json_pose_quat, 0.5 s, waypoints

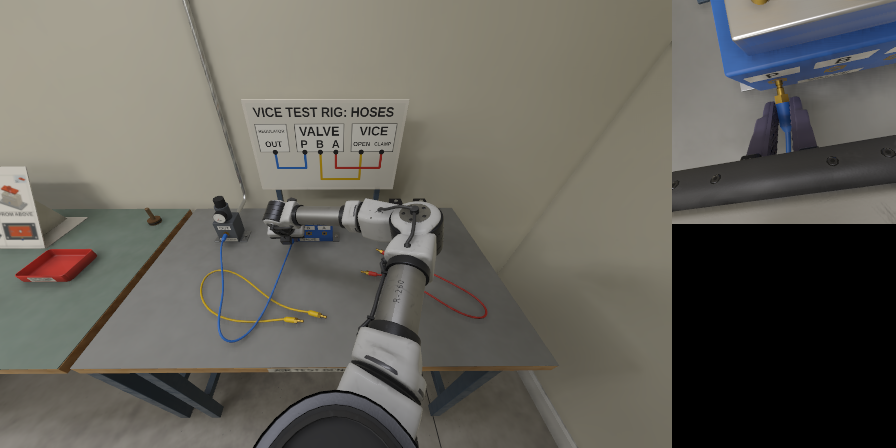R 844 158 57, 49 0 -87, 2 -100 1, 14. Base. Head 0 40. Camera 255 0 622, 76 0 -64, 0 -100 0
{"arm": {"position": [0.844, 0.158, 0.057], "rotation": [0.001, 0.967, 0.010, 0.255], "gripper": 0.014}, "base": [0.000, 0.000, 0.000], "head": [-0.001, 0.700]}

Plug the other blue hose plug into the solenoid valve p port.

{"arm": {"position": [0.860, 0.158, 0.056], "gripper": 0.000}}
